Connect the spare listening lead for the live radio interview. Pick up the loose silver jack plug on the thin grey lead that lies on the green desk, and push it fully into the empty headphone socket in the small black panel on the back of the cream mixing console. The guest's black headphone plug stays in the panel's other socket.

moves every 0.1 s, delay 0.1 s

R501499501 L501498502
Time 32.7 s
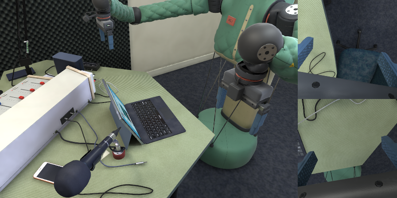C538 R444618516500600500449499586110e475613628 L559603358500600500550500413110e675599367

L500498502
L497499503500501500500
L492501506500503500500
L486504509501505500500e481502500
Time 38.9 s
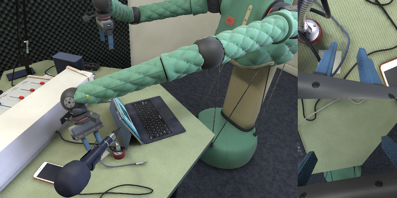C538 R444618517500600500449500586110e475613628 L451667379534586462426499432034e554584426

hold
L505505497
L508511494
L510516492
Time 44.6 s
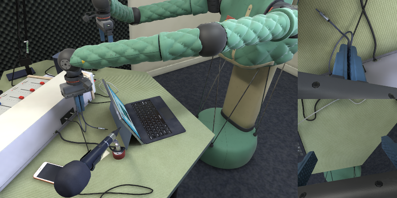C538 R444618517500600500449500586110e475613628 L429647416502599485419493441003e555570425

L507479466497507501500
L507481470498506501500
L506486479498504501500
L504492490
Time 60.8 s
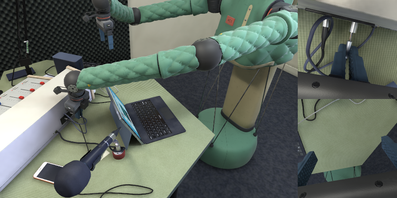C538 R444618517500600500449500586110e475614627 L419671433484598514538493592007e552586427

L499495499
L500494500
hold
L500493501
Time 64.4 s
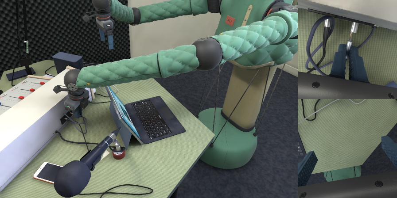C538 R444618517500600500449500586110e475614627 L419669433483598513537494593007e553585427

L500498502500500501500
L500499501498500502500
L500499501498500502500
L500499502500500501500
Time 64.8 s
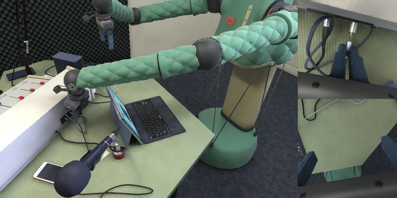C538 R444618517500600500449500586110e475614627 L419669433483598513537494593007e553585427

L500500502503500500500
hold
L500500501
L499500500498500501500
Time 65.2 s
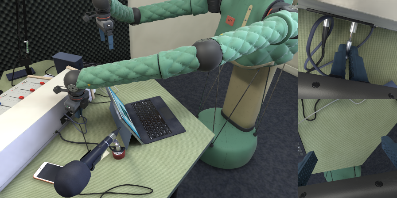C538 R444618517500600500449500586110e475614627 L419670433483597515537492592007e553586427

L499499500497500502500
L500497501
L500496501502500500500
L500495501504500499500
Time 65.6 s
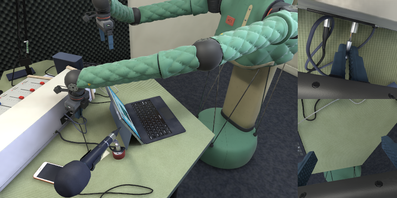C538 R444618517500600500449500586110e475614627 L419670433483598513537495593007e553586427

L500495502
L500494502498500503500
L500494501497500504500
L500494501
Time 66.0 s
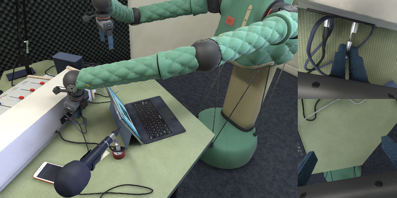C538 R444618517500600500449500586110e475614627 L419670433484598514537493592007e553586427

L500495503502500500500
L501497504504500499500
L501499503
L500500502499500502500
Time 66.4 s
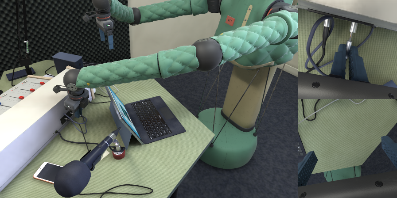C538 R444618517500600500449500586110e475614627 L419669434484597515537491592007e553586427

L500500502497500502500
L500500501
L500499501501500501500
L499500502503500500500
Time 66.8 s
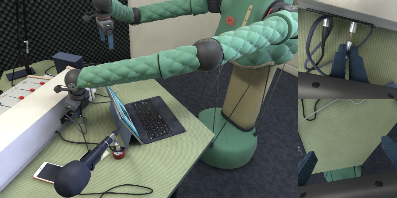C538 R444618517500600500449500586110e475614627 L419670434483598513537494593007e553586426

L499500501
L499499500500500501500
L499499499497500502500
L499498499
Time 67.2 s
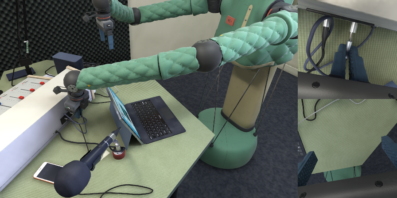C538 R444618517500600500449500586110e475614627 L419670433483597515538492592007e553587427

L500496500500499501500
L500495501503499500500
L500494501503500500500
L500494501501500501500
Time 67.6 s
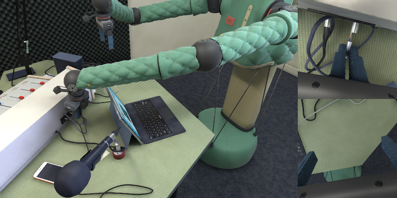C538 R444618517500600500449500586110e475614627 L418670433484598514537493593007e553587427

L500493502498500503500
L500493502497500503500
L501494503499500502500
L501496504502500500500
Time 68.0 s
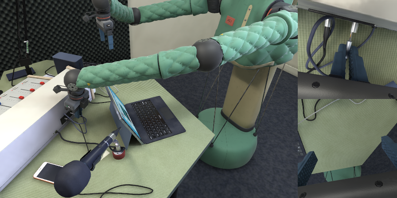C538 R444618517500600500449500586110e475614627 L418669433483598512537495593007e553585426

L501498503504500500500
L500500503
L500501503499500501500
L500501502497500502500
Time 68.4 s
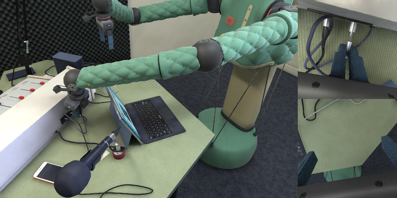C538 R444618517500600500449500586110e475614627 L419669434483597515537492592007e553586426

L500501502
L500500502501500500500
L500499503503500499500
L500499502
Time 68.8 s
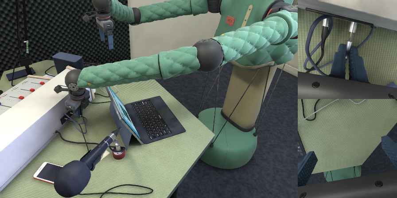C538 R444618517500600500449500586110e475614627 L419670434483598514537493593007e553587427

L500500501500500501500
L499500500498500502500
L500499500497500502500
L502498500
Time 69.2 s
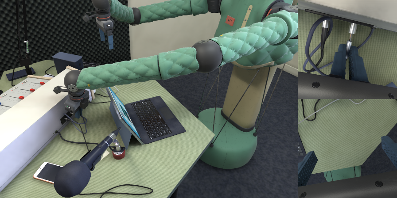C538 R444618517500600500449500586110e475614627 L418670434482597514537494593007e553587427

R502498499 L501497501500500500500
L500497501
L499497501
L499497501500500501500
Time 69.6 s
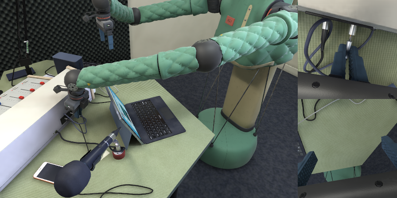C538 R444618517500600500449500586110e475614627 L418670434482598513537495593007e553587427

hold
L500497501
L500497501500500500500
hold
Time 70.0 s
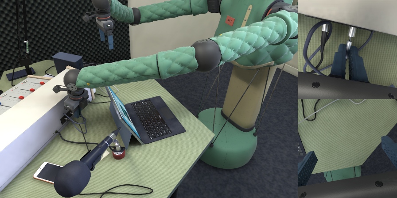C538 R444618517500600500449500586110e475614627 L417670434482598512537495593007e552587428

L500498501500500500500
L500498501500500500500
hold
L500498501500500500500
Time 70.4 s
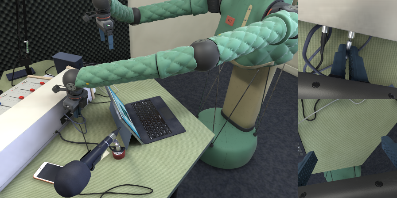C538 R444618517500600500449500586110e475614627 L417670434483598512537495593007e551587429

hold
L500498502500500500500
L500499502500500500500
L499499502500500499500
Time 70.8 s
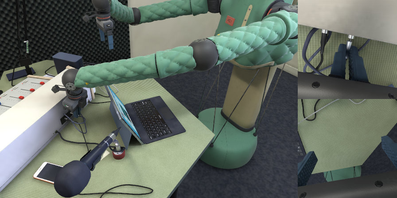C538 R444618517500600500449500586110e475614627 L416670434484598512537494593007e551588431

hold
hold
L500499502500501500500
R502498499
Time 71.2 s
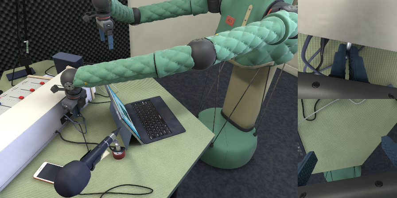C538 R444618517500600500449500586110e475614627 L416670435486598512537494593007e550588433

L500499503
L500499502499500500500
hold
L500498503500500500500
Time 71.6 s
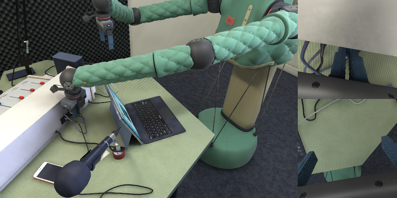C538 R444618517500600500449500586110e475614627 L415670435487598512538494592007e548589435

hold
L500499503500500500500
L500499502500500500500
L503498500
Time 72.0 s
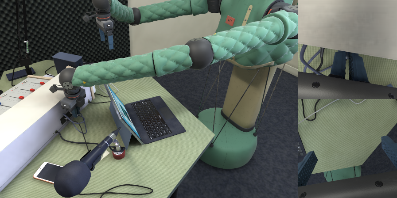C538 R444618517500600500449500586110e475614627 L415670435488599511538494592007e548589436

hold
hold
hold
R502498500 L502498501
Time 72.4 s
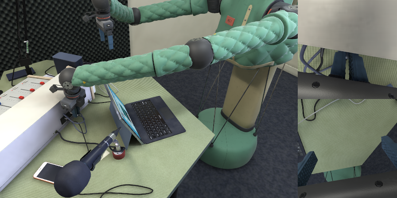C538 R444618517500600500449500586110e475614627 L415670435488599512538494592007e548589435

L503498501
L504498500
hold
R502498499
hold
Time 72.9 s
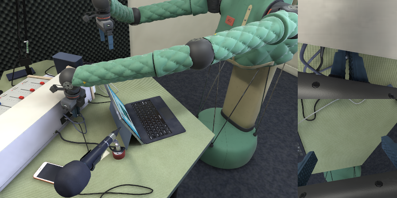C538 R444618517500600500449500586110e475614628 L415670435487598512538494592007e549589434

hold
hold
L504497500500500500517
hold
hold
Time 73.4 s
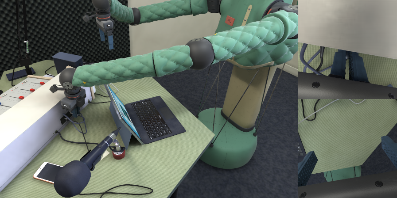C538 R444618517500600500449500586110e475614627 L415670435487598512537494593007e549588434

L504495500500501500516
L504486498
L505475497500500500506
L508462495
